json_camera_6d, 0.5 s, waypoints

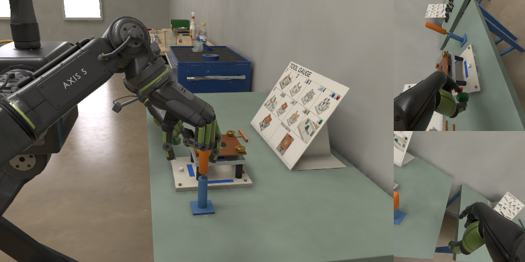R -9 42 616, -1 93 38, 99 5 -10, 41, tips 15 9 124, 15 85 126, 7 44 74, -10 40 66, -22 39 60. L -70 24 1116, 37 72 58, -58 -31 75, 10, tips 15 -29 124, 15 -63 125, 7 -45 62, -10 -42 56, -22 -42 51. Base. Camera 517, 2 -93 -37
{"right": {"position": [-0.009, 0.042, 0.616], "rotation": [0.116, -0.373, 0.920, 0.993, 0.051, -0.105], "gripper": 0.041, "thumb": [0.015, 0.009, 0.124], "index": [0.015, 0.085, 0.126], "middle": [0.007, 0.044, 0.074], "ring": [-0.010, 0.040, 0.066], "little": [-0.022, 0.039, 0.060]}, "left": {"position": [-0.070, 0.024, 1.116], "rotation": [-0.728, 0.614, -0.304, -0.579, -0.314, 0.752], "gripper": 0.010, "thumb": [0.015, -0.029, 0.124], "index": [0.015, -0.063, 0.125], "middle": [0.007, -0.045, 0.062], "ring": [-0.010, -0.042, 0.056], "little": [-0.022, -0.042, 0.051]}, "base": [0.000, 0.000, 0.000]}

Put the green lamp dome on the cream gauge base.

{"right": {"position": [-0.009, 0.042, 0.616], "rotation": [0.116, -0.374, 0.920, 0.993, 0.050, -0.105], "gripper": 0.040, "thumb": [0.014, 0.009, 0.124], "index": [0.015, 0.085, 0.125], "middle": [0.007, 0.044, 0.074], "ring": [-0.010, 0.040, 0.066], "little": [-0.021, 0.039, 0.059]}, "left": {"position": [-0.075, 0.059, 1.017], "rotation": [-0.799, 0.570, -0.191, -0.442, -0.344, 0.828], "gripper": 0.000, "thumb": [0.016, -0.046, 0.119], "index": [0.018, -0.047, 0.120], "middle": [0.007, -0.045, 0.062], "ring": [-0.011, -0.043, 0.056], "little": [-0.022, -0.042, 0.051]}, "base": [0.000, 0.000, 0.000]}
